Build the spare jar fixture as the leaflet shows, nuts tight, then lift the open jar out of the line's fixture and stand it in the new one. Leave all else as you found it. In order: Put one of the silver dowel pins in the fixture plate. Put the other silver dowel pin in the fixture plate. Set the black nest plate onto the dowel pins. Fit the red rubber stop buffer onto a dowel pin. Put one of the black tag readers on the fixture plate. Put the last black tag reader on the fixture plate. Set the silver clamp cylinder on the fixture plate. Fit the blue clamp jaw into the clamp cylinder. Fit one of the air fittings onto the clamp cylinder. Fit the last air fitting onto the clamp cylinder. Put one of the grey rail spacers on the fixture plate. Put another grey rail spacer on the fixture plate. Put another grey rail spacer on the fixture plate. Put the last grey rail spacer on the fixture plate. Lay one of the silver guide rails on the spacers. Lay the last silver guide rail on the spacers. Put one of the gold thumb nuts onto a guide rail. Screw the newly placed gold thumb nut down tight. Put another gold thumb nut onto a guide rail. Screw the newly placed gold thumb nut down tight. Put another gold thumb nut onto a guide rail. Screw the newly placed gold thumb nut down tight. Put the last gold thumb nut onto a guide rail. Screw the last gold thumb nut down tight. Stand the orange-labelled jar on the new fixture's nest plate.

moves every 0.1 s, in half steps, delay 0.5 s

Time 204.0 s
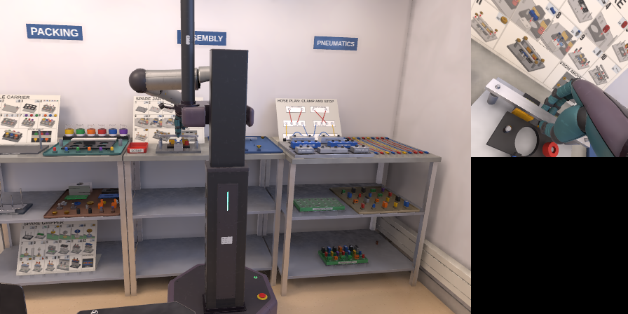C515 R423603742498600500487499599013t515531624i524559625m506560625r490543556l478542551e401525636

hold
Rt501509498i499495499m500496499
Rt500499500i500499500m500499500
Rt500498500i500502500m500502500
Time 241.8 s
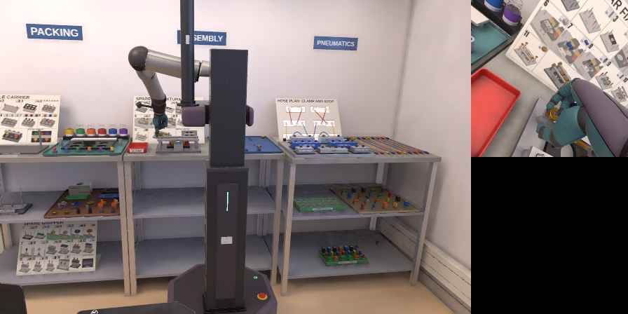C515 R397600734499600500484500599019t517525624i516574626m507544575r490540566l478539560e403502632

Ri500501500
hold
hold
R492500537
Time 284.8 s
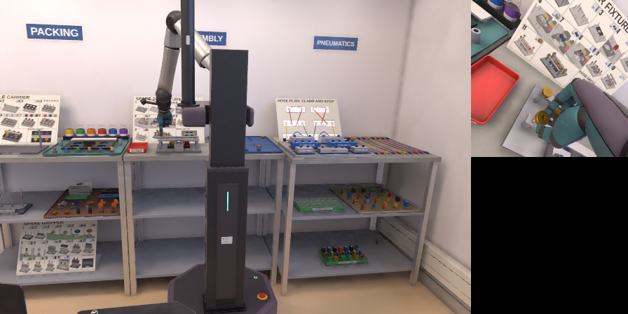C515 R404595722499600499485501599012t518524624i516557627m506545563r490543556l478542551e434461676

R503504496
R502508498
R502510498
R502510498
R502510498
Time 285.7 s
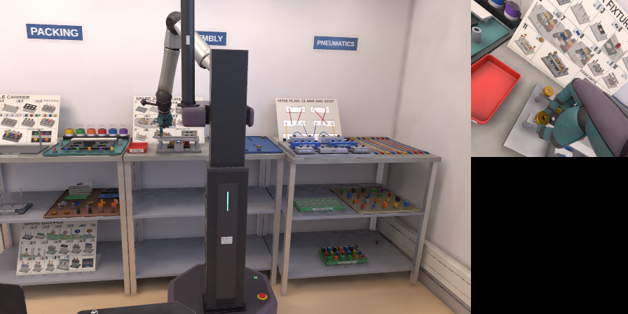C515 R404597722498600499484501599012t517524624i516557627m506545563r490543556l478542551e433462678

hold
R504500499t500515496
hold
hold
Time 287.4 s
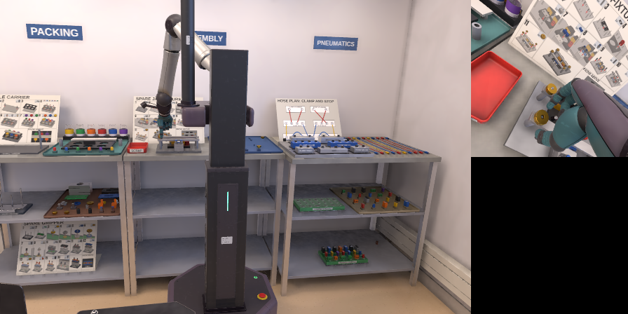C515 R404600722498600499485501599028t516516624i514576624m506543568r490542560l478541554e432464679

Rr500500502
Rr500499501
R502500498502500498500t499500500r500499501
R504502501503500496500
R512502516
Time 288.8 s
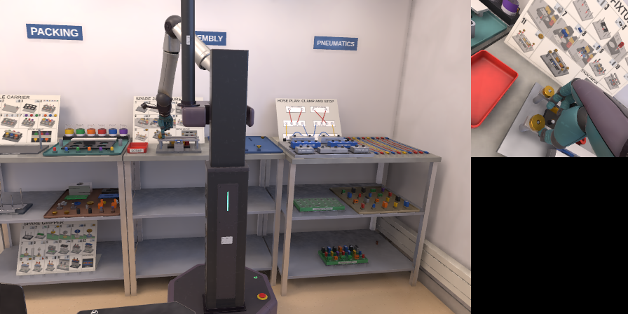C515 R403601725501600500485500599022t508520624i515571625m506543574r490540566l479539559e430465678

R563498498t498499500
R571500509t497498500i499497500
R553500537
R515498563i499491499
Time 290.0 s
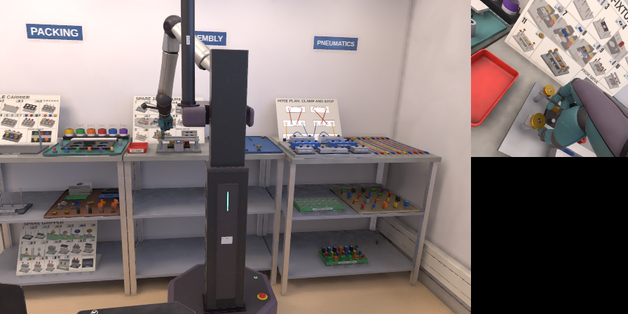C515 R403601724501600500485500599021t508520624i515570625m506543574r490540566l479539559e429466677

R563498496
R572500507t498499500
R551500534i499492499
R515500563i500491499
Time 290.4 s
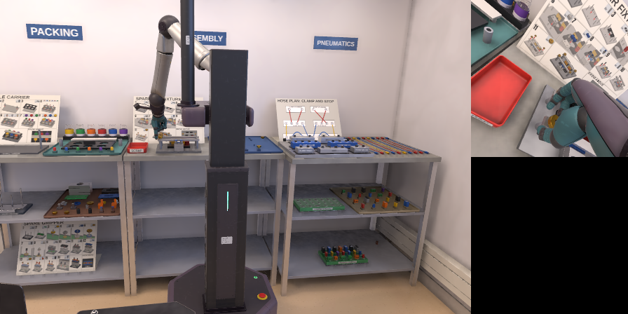C515 R398601717500600500484500599018t517524624i515570625m506543574r490540566l479539559e426465671

R477500557i500497500
R458500526i500501500
R443498499i500501500
R437496488
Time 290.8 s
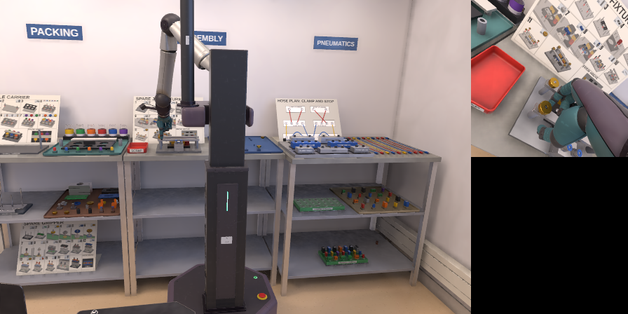C515 R407600718500600500484500599019t515523624i515572625m506543574r490540566l479539559e430464675

R456496459t508504500
R486498431t511510500e486492457
R525500441t505507500e498488473
R547498473t500501500
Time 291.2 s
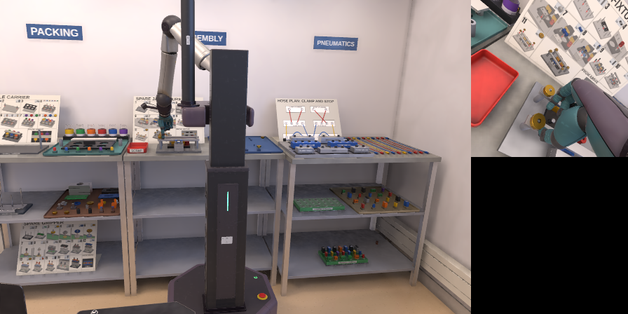C515 R403601724501600500485500599022t508520624i515570625m506543574r490540566l479539559e428466675

R563498498t498499500
R571500509
R553500537i499493499
R515498563i499491499
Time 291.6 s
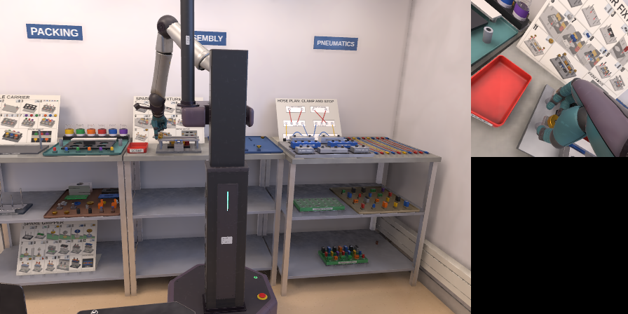C515 R398601717500600500484500599017t517524624i515570625m506543574r490540566l479539559e425466669

R477498555i500497500
R458500524i500499500
R443500499i500501500
R439496489
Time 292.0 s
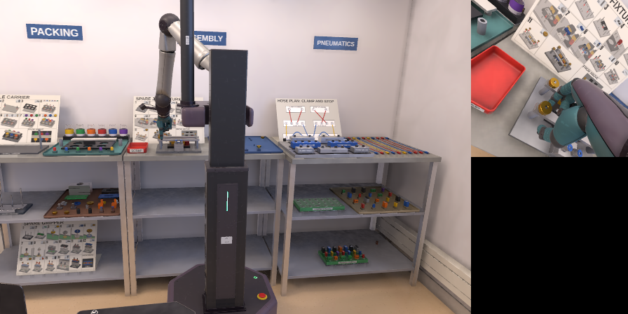C515 R407600718500600500484500599019t515523624i515572625m506543574r490540566l479539559e428464673

R456496459t508504500e475506454
R486498433t510510500e485492453
R525500441
R547498473t500501500
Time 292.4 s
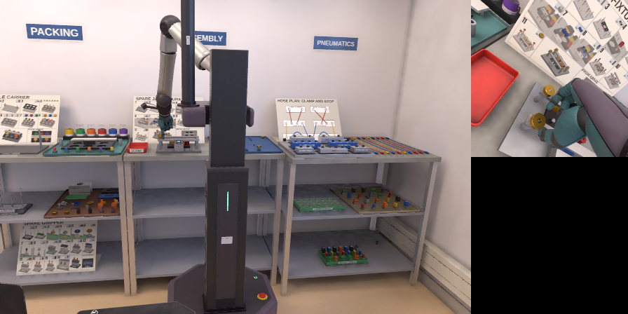C515 R403601724501600500484500599021t508520624i515570625m506543574r490540566l479539559e426466672

R563498498t498499500
R571500509
R551500536i499492499
R515498563i500491499
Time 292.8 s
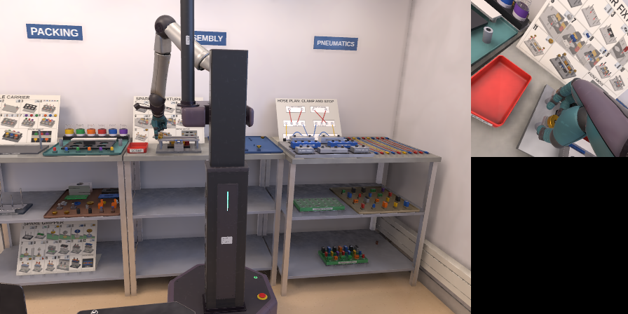C515 R398601717500600500484500599017t517524624i515570625m506543574r490540566l479539559e423466666

R479498555i500498500
R458500524
R443498499i500501500
R437498488
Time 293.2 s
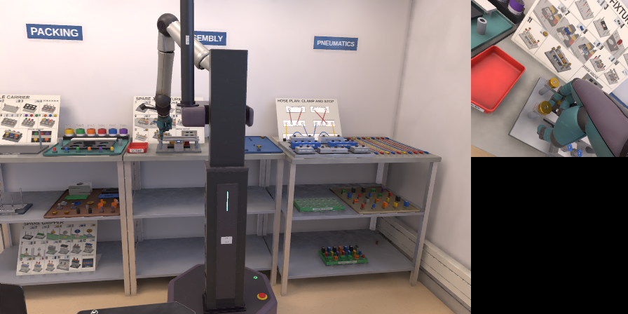C515 R407600718500600500484500599019t515524624i515572625m506543574r490540566l479539559e427464670

R456498459t508504500e472508445
R486498433t511509500e486494449
R525498441t505506499e502486474
R547496473t500501500e515484506
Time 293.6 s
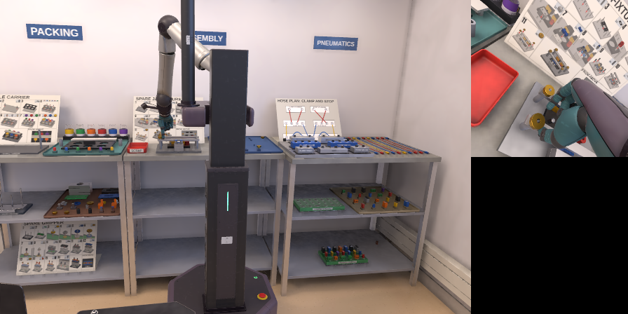C515 R403601724501600500485500599022t508520624i515570625m506543574r490540566l479539559e425467670

R563498498e522486530
R571500509t498499500
R551500536i499492499
R515500563i500491499
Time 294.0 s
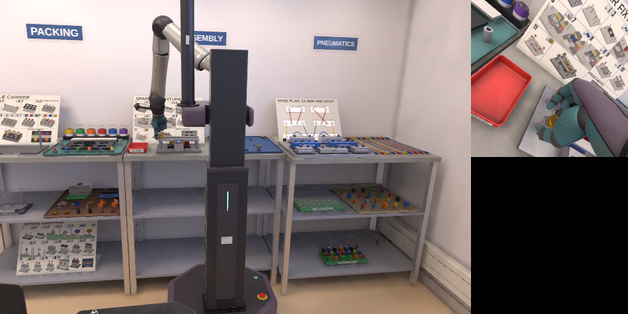C515 R398601717500600500484500599018t517524624i515570625m506543574r490540566l479539559e422467662

R477500555i500497500
R458500524i500500501
R443498499i500501500
R437496488
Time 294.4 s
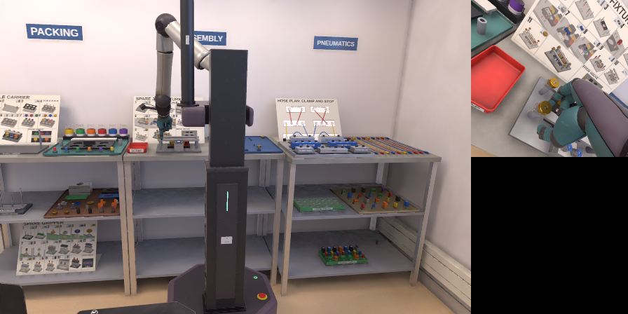C515 R407600718500600500484500599019t515523624i515572625m506543574r490540566l479539559e425465668

R454496458t508504501e470512431
R484496433t511509500e487496441
R525500441t505507499e504486474
R549498473t500501499
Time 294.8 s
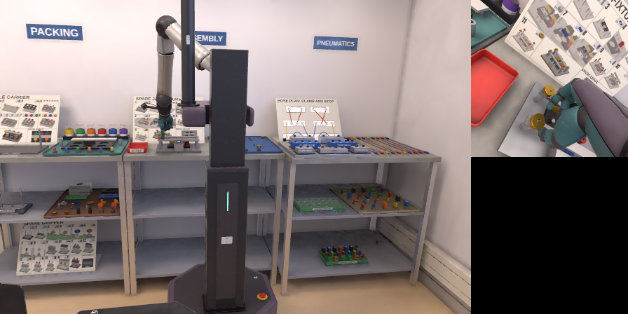C515 R403601724501600500485500599022t508520624i515570626m506543574r490540566l479539559e423467667

R565498498t498499500
R575500501i499498500
R563502496i499493499
Ri499491499
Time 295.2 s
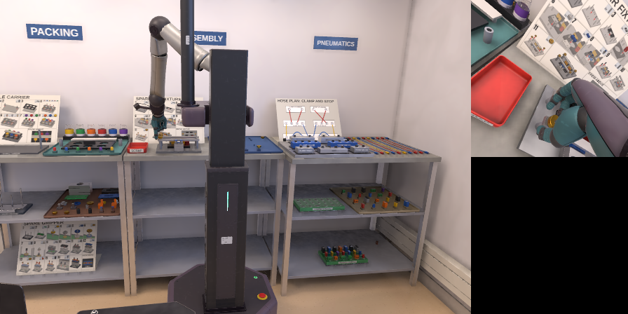C515 R398600717500600500484500599017t517524624i515570625m506543574r490540566l479539559e420468658

Ri500497500
Ri500499500
Ri500501500
hold
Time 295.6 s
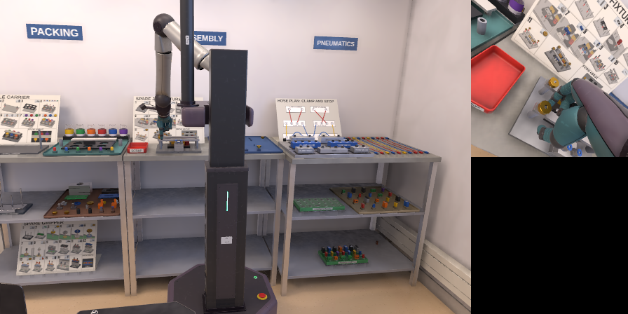C515 R408600717500600500484500599019t515523624i515572626m506543574r490540566l479539559e424465665

R501498506
R492498539
R481498570
R467498558
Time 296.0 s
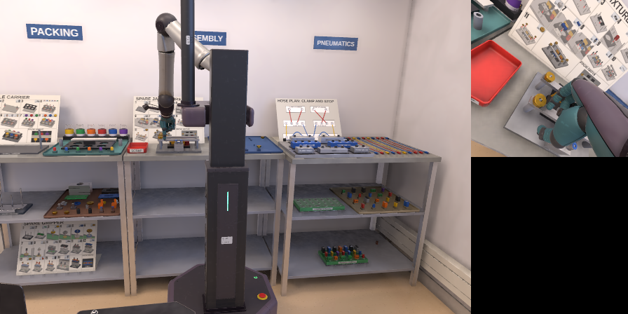C515 R409601716500600500484500599018t515523624i515570625m506543574r490540566l479539559e425465666

R456498526
R443498499500500500500
R437496488
R452496456t507504500
R482496431t510510500
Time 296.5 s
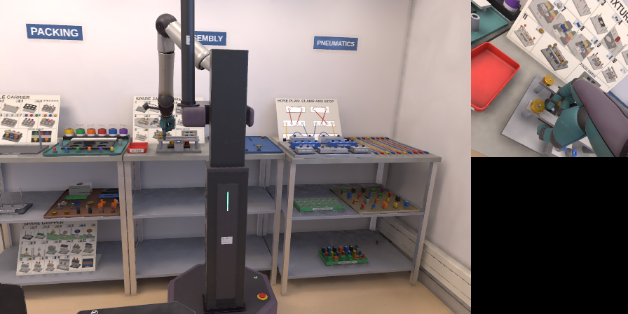C515 R407601723500600500485500599019t515523624i515570625m506543574r490540566l479539559e424467667

R523498443t506508500
R548498475t501501500
R563498498t499499500
R572500507t498498500
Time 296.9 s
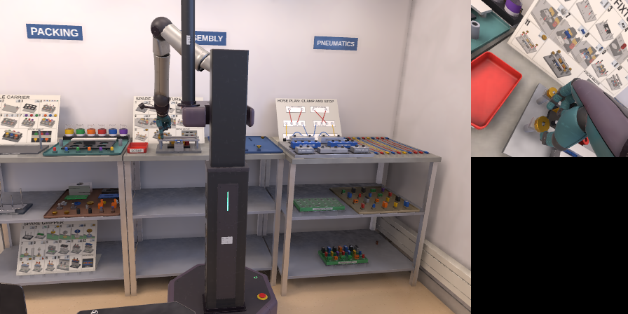C515 R399601723501600499485501599027t509515624i515570625m506543574r490540566l479539559e417471656

R551500534i499492499
R513500563i500491499
R477498555i500498500
R458500526
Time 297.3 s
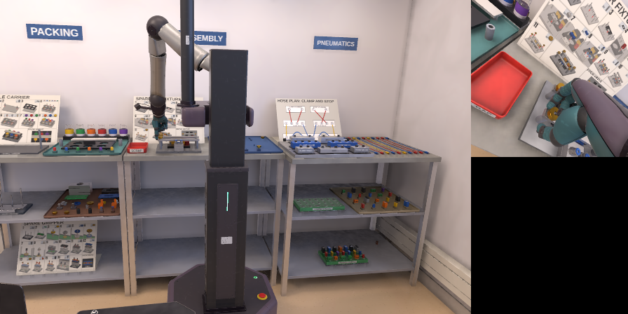C515 R400600716500600500484500599019t517525624i516575626m506543574r490540566l479539559e420467657

R445500500i500501500
R437498488
R454496458t507504500
R482496432t510509500
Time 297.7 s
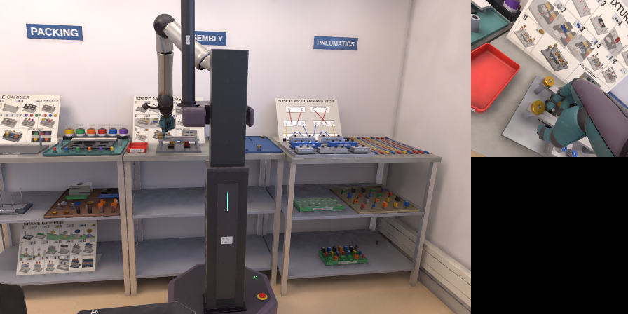C515 R407600723500600500485500599018t515523624i515569625m506543574r490540566l479539559e422467665

R523496443
R549498473t501502500
R565498498t499500500
R571500509t498499500
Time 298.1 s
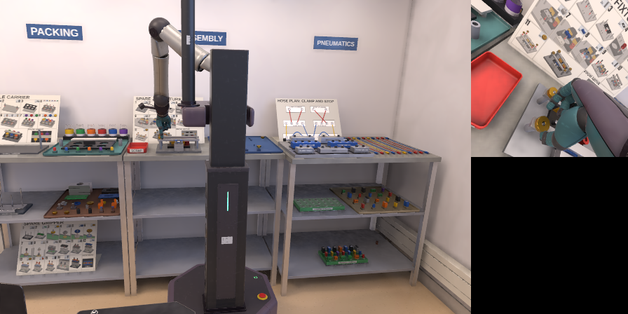C515 R399601723501600499485501599026t509515625i515570625m506543574r490540566l479539559e415473652

R551500536i499492499
R513498563i500491499
R477500555i500498500
R458500524
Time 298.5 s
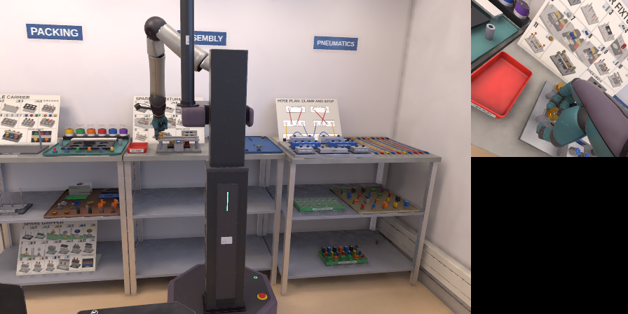C515 R400600716500600500484500599020t517524624i516575626m506543574r490540566l479539559e419468655

R443500499i500501500
R437498488
R454496458t508504500
R484496433t511509500
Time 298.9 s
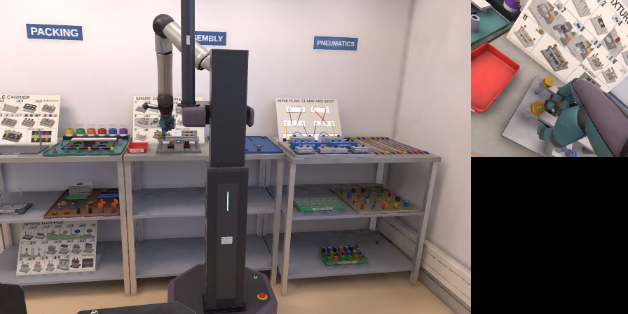C515 R407600723500600500485500599018t515523624i515569625m506543574r490540566l479539559e421468663

R525498443t505507499
R548498475t500501500
R563498498t498499500
R571500509
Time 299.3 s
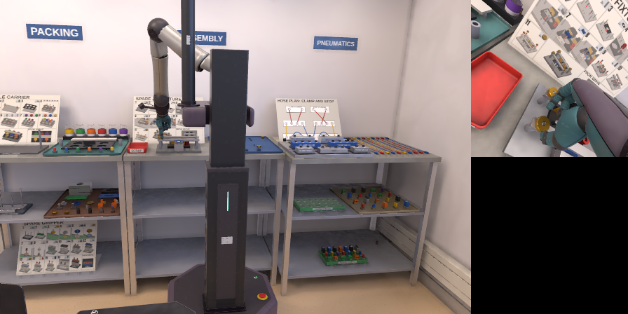C515 R399601723501600499485501599026t509515625i515570625m506543574r490540566l479539559e414474650

R551500534i499492499
R513498563i500491499
R477498555i500498500
R458500526
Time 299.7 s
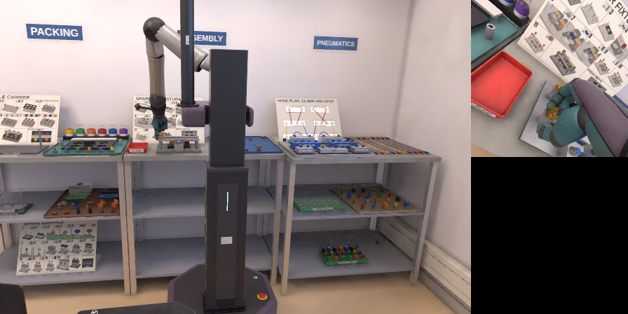C515 R400600716500600500484500599019t517524624i516574626m506543574r490540566l479539559e418469653

R445498502i500501500
R437498488
R454496458t508504500
R482496431t511510500
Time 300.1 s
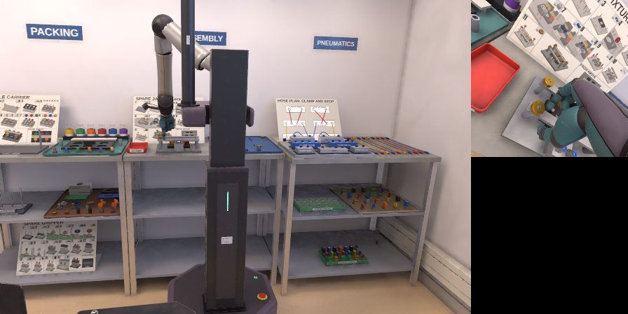C515 R407600723500600500485500599018t515523624i515569625m506543574r490540566l479539559e421468662

R523498443
R548498475t500502500
R565498500t498499500
R571500509
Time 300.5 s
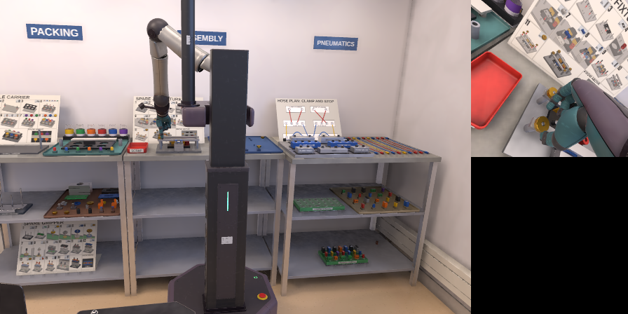C515 R399601723501600499485501599026t509515625i515570625m506543574r490540566l479539559e414474650

R551500534
R513498563i499492499
R477498555i500498500
R458500524
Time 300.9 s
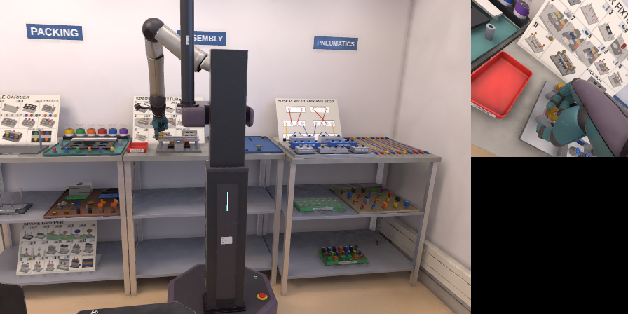C515 R400600716500600500484500599019t517525624i517574626m506543574r490540566l479539559e417469652

R443500499i500501500
R437498488
R454496458t508504500
R484496433t510509500
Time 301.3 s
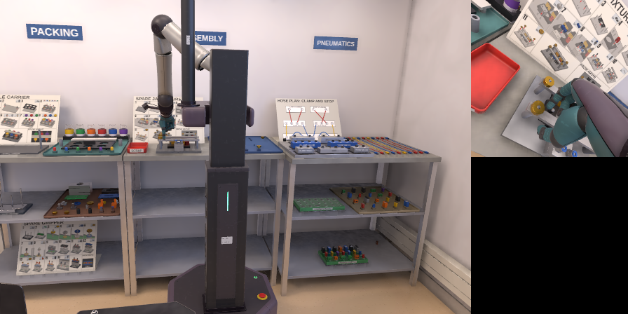C515 R407600723500600500485500599018t515523624i515570625m506543574r490540566l479539559e420468662

R523498443
R549498473t500501500
R565498498
R571500509t498499500
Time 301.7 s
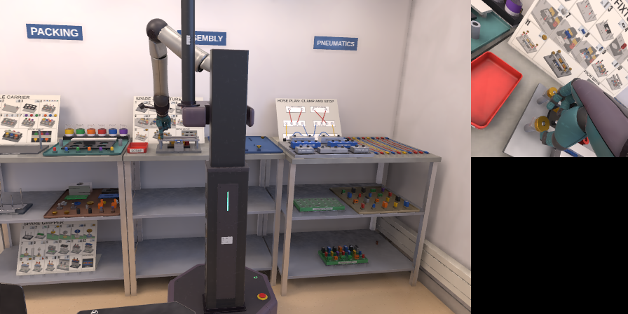C515 R399601723501600499485501599026t509515625i515570625m506543574r490540566l479539559e414475649

R551500536i499492499
R512498565i500491499
R477498555i500498500
R458500524
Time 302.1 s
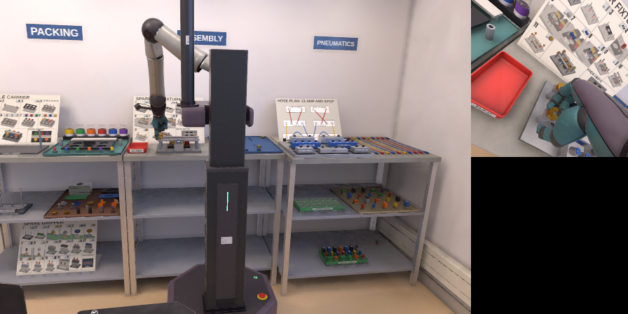C515 R400600716500600500484500599020t516524624i516575626m506543574r490540566l479539559e417470651

R443500499
R437498488
R454496458t508504500
R484496433t511509500
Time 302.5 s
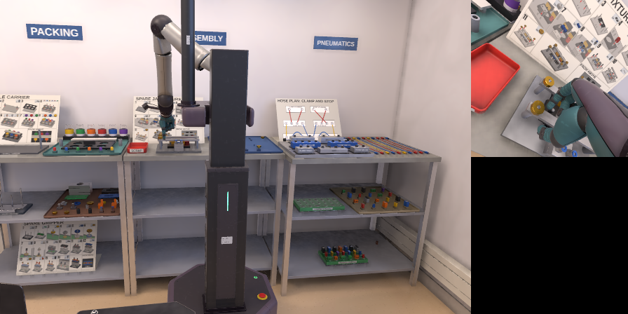C515 R407600723500600500485500599018t515523624i515569625m506543574r490540566l479539559e420469661

R523498443
R549498473t500501500
R563498498
R571500509t498499500
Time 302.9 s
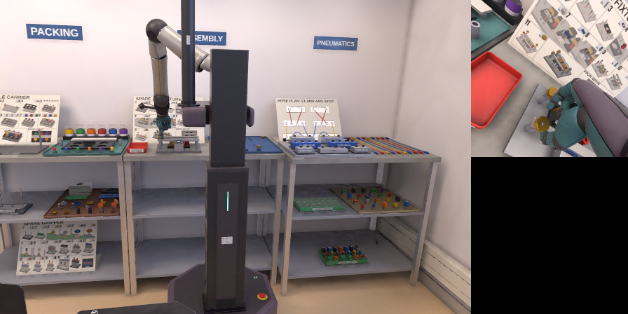C515 R399601723501600499485501599026t509515625i515570625m506543574r490540566l479539559e413475649

R553500537i499493499
R515498563i499491499
R477498555i500498500
R458500524
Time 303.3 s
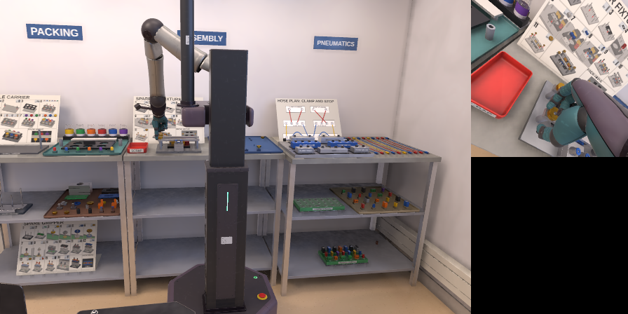C515 R400600716500600500484500599019t517524624i516574626m506543574r490540566l479539559e417470650

R443500501
R437498488
R454496458t509503500
R479496428t514507500
